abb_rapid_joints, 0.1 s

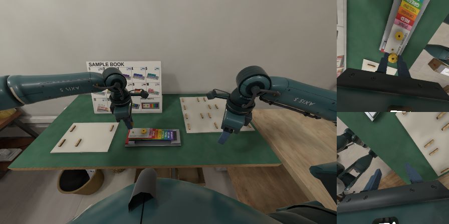R joints 74 68 -67 133 -89 100 11, 327 -253 1027, 0 0 -100, 80 -60 0, 66. L joints 97 31 -100 99 -85 82 158, 456 103 996, 0 0 -100, -100 -1 0, 24. Torso joints 437. Base. Camera 111 -13 1370, 72 -11 -68, -16 -99 0
T_ROB_R: MoveAbsJ [73.7,68.1,-66.6,133.1,-88.6,100.1,10.5], vmax, fine, tool0;
T_ROB_R: g_MoveTo 65.9;
T_ROB_L: MoveAbsJ [97.0,30.7,-100.4,99.3,-85.1,82.4,158.3], vmax, fine, tool0;
T_ROB_L: g_MoveTo 24.3;
Set_torso [436.7];
Set_base [0.0,0.0,0.0];

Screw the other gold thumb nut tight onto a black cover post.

T_ROB_L: MoveAbsJ [96.6,30.5,-100.7,99.2,-85.6,81.9,161.5], vmax, fine, tool0;
T_ROB_L: g_MoveTo 0.0;
